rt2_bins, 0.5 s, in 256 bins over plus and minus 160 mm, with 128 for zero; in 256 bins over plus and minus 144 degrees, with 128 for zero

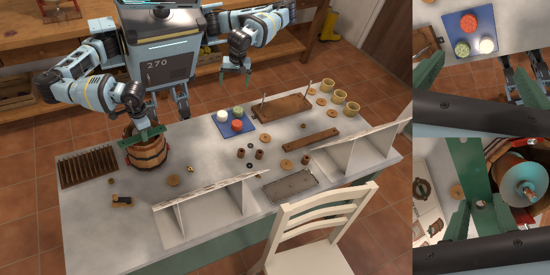R 473 -217 249, 1 0 -100, -99 -14 -1, 34. L 367 221 298, 0 0 -100, -42 -91 0, 100. Base. Camera 1199 -272 1094, -58 26 -78, 38 93 3

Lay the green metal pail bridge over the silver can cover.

0 107 137 129 128 128 126 253 128 128 128 128 128 128 24 128 128 128
